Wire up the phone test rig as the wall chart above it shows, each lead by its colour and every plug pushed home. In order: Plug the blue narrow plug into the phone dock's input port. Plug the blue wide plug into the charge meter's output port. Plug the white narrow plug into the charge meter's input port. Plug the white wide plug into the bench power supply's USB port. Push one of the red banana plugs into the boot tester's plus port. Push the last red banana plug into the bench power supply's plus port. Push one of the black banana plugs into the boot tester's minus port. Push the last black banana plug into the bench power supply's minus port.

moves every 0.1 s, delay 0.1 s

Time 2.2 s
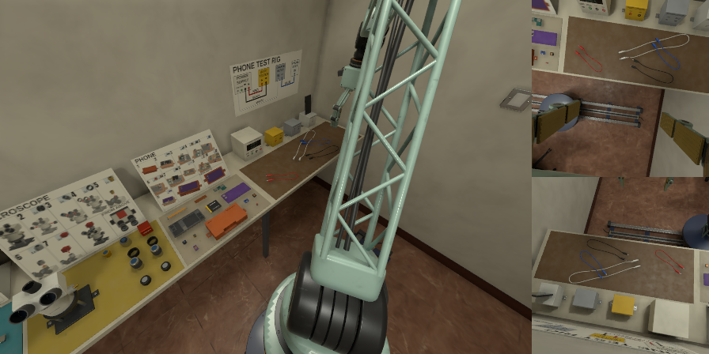C544 R595614471501600499571500570176e565473372

hold
B500498501
B500493505
B500485510
B500477515
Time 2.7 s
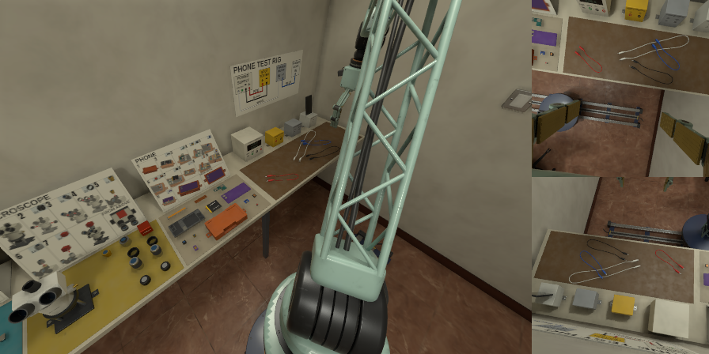C544 R595614471501600500571499570176e565473372

B499470520
B498463525
B498456529
B497449533
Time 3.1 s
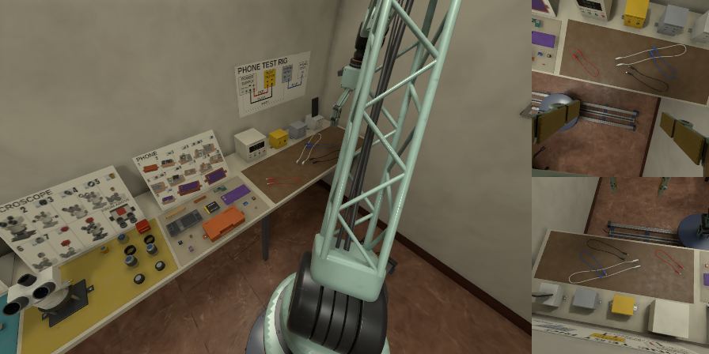C544 R595614471501600500571499570176e564473370

B495444536
B493440539
B491436542
B489433544
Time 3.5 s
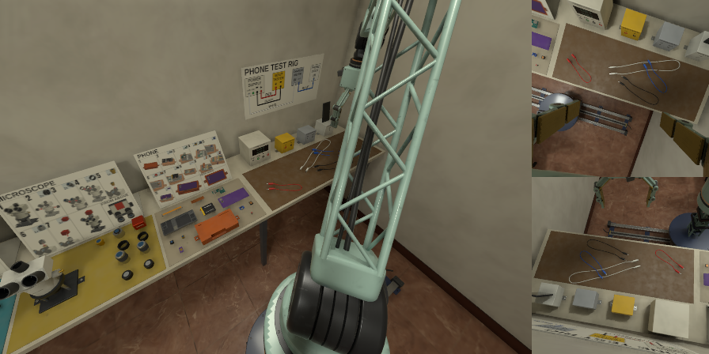C544 R595614471502600499571499570176e563473369

B486431546
B483430547
B480429547
B478430547
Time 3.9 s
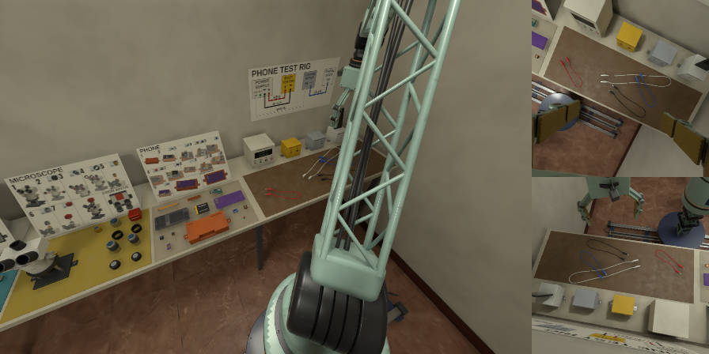C544 R595614471502600499571499570176e563473370

B476432546
B474436545
B473439543
B474443541
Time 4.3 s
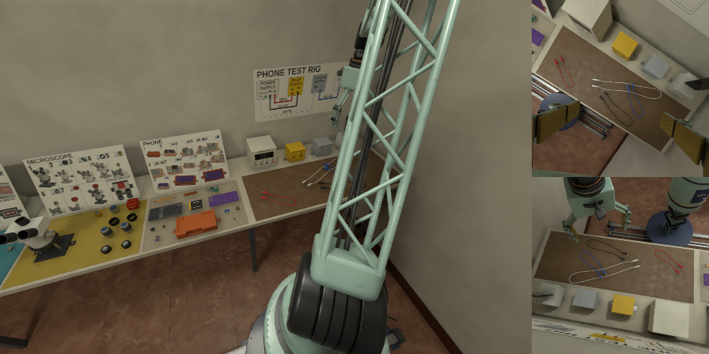C544 R595614471502600499571500570176e564473372

B474449538
B474455534
B476460531
B479465527
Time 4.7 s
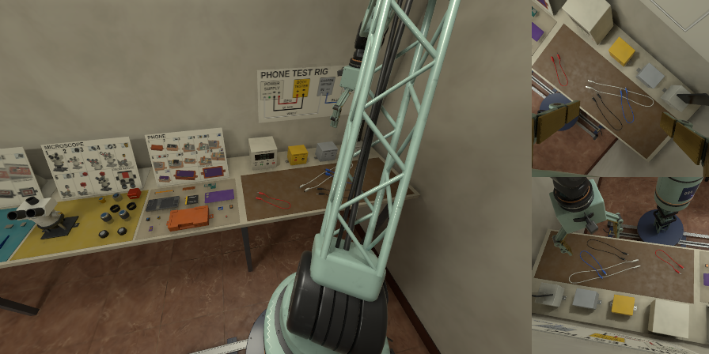C544 R595614471502600499571500570176e563473371

B482472522
B485479517
B490485512
B494491508
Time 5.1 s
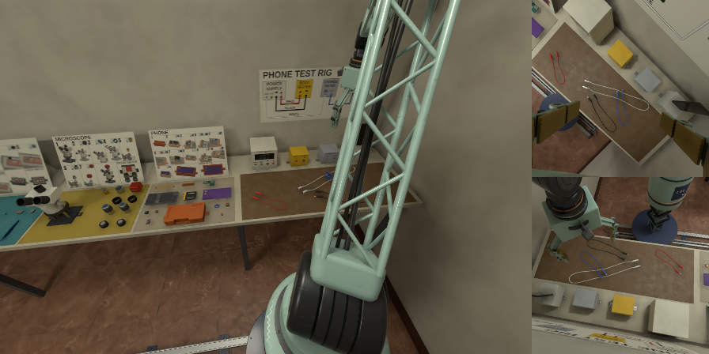C544 R595614471501600499571500570176e564473372

hold
hold
hold
hold
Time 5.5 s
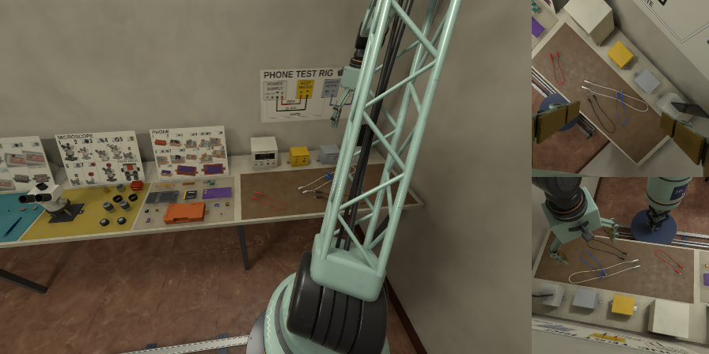C544 R595614471501600499571500570176e565473372

hold
hold
hold
R500504500500500500460
R501511500500499500460
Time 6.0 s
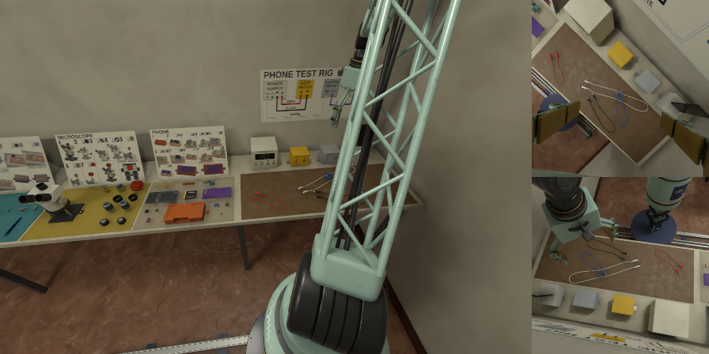C544 R595614471501600499571500570176e565473372

R501521500500498500460
R501529500500497500460
R501536499500496500460
R502539499500496500460
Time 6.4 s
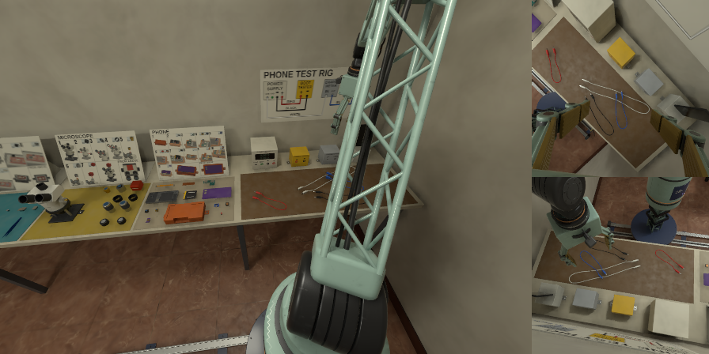C544 R596626471501600499568500573135e566477376

R502540499501496500460
R502540500501496500460
R502539501501496500460
R502540502501496500460
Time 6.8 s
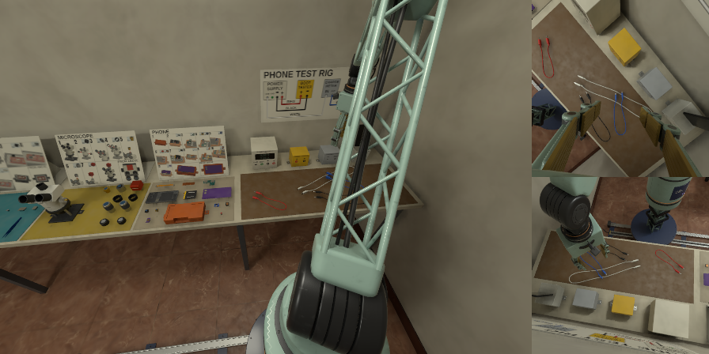C544 R596641471501600499564501577089e569482382

R502542501501496499460
R502543501501496499465
R502542501501496500500
R504539501501496500500
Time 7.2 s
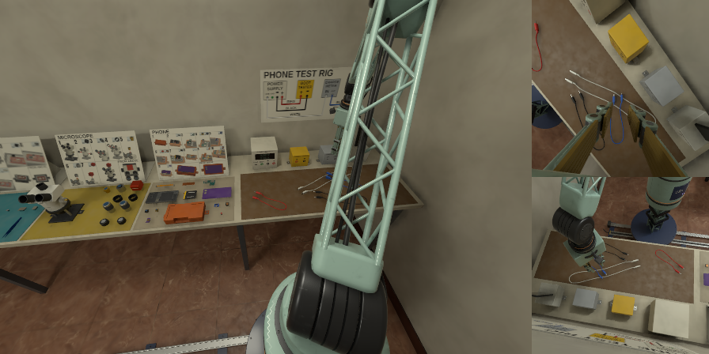C544 R597659472501600499559500581033e572491390

R504538499501496500500
R503539499501496499500
R502540500501496499500
R500540500501496500500
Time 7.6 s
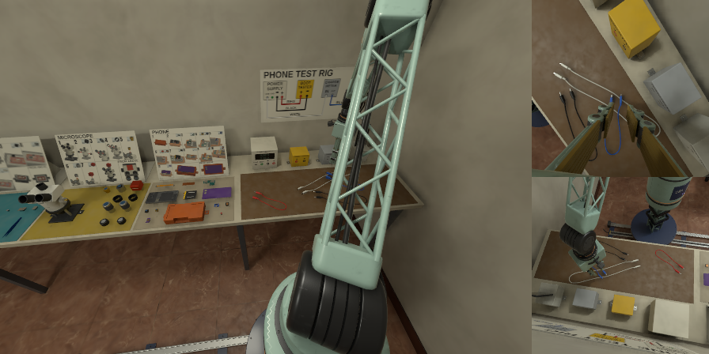C544 R599676472501600499554501584032e575501397

R501537500501496500500
R501532500501497499500
R500523500501498499500
R500514500
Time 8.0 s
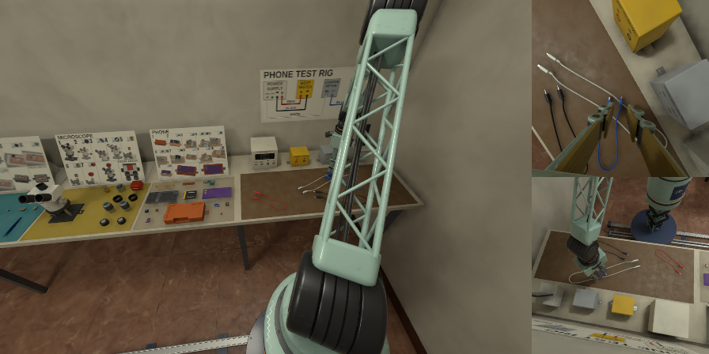C544 R599691472501600499550500587032e577511404

R500506500501499500500
hold
R500500500500500500500
hold
hold
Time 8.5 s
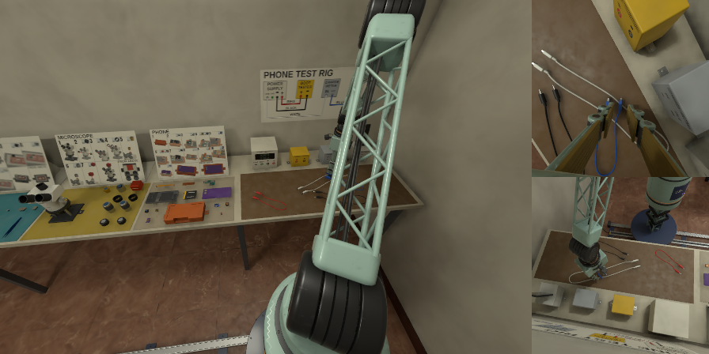C544 R599693472501600500549500587032e578513405

R500503500500499500484
R500507500500498500500
R500512500500498500500
R501514500500498500500
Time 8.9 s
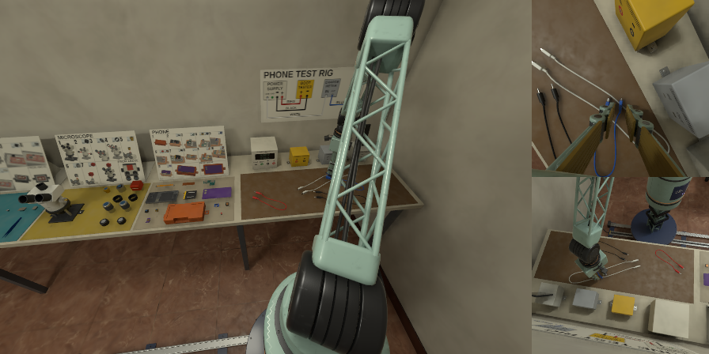C544 R599696472501600499547500588016e578515407

R501512500
R500509500
R499504500
hold
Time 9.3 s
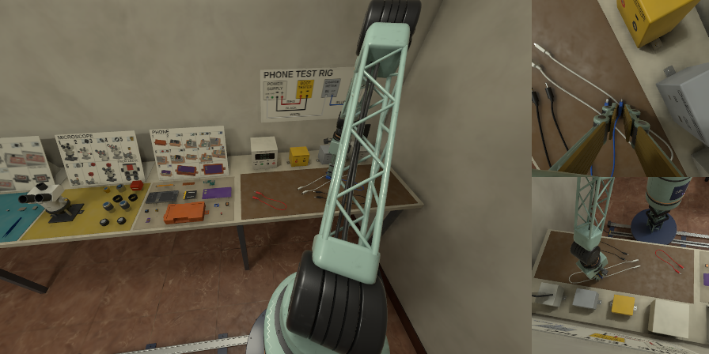C544 R599700472501600499546500589016e579518408

hold
hold
R501500500501500500491
hold
R504496499500500500500
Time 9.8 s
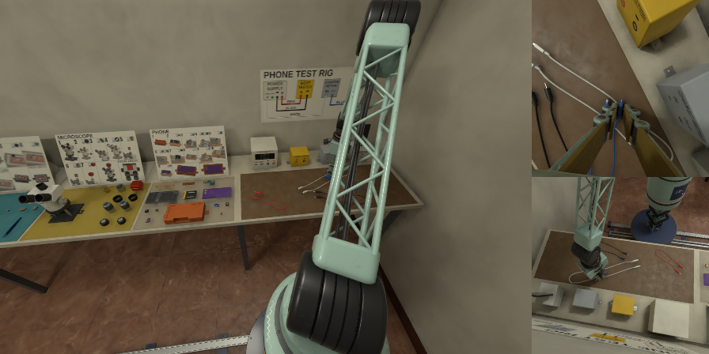C544 R599700472501600500546500589016e579518408

R508492500500501500500
R520489501500508500500
R532491503500515500500
R543495504499522500500
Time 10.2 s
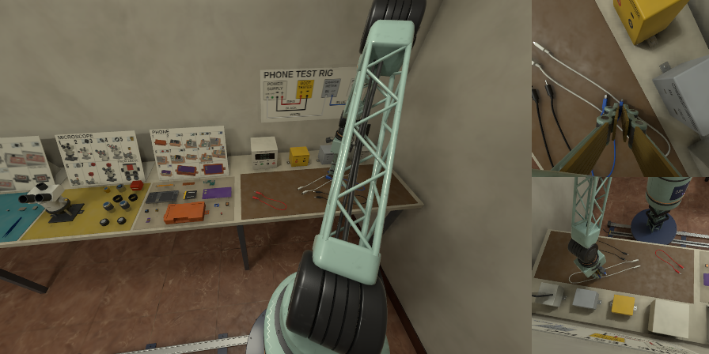C544 R605696472501600500553499585007e583516406

R550497503499527500500
R552500504500528500500
R551500503501528500500
R551501503501528499500
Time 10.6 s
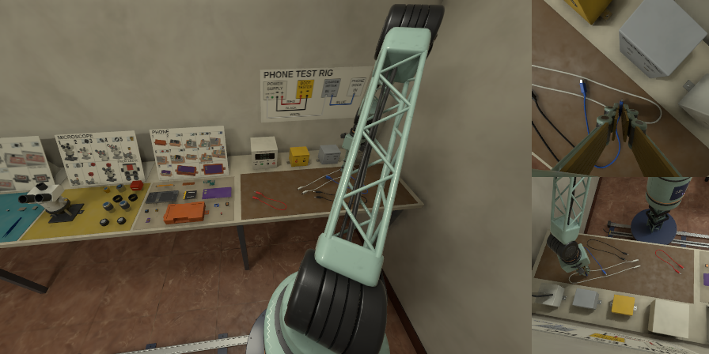C544 R623695474500600499578501563007e593521404

R551501503500528498500
R551500503500527498500
R550502503501526499500
R541506502501520499500
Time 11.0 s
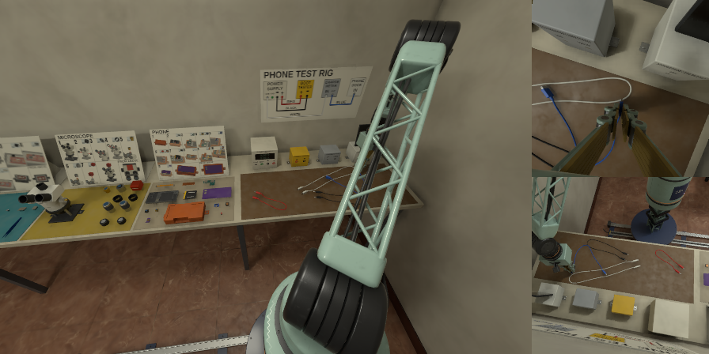C544 R648696476499600498598501521007e608530402

R528511502501512498500
R516512502
R508509501501501498510
R503505501
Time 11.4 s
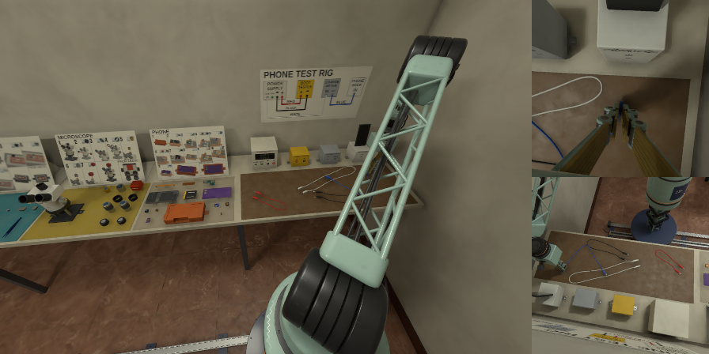C544 R659699478499600499600501505007e614536402

hold
hold
hold
R500494500
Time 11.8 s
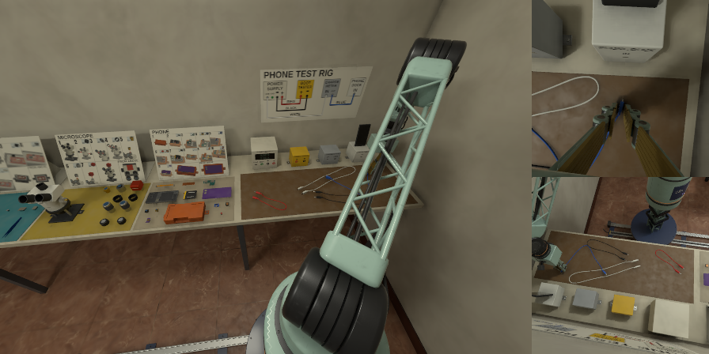C544 R659700478500600499600500505018e613536402

R500487500500500500514
R500483499
R500485499
R500490500
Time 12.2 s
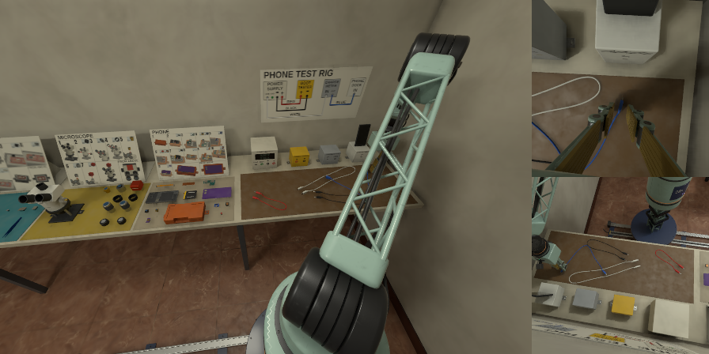C544 R659696477500600499600500505032e613533401

hold
hold
hold
R511503499500507502483
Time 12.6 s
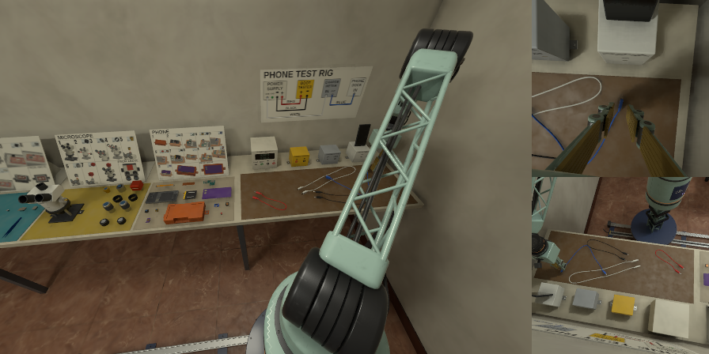C544 R659693477500600499600500505032e612531400

R521507497500512503500
R520511497500510505500
R509513499501504505500
R503514500501500505500
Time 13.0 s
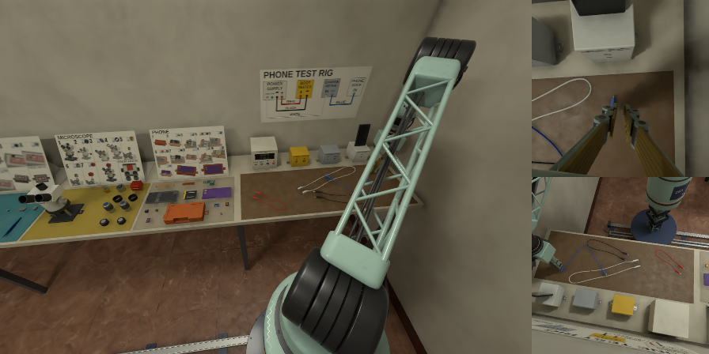C544 R665696477496600499600504493015e618537400

R500513500501500505500
R496508500501500505500
R491503501501500505500
R489500501501499510500
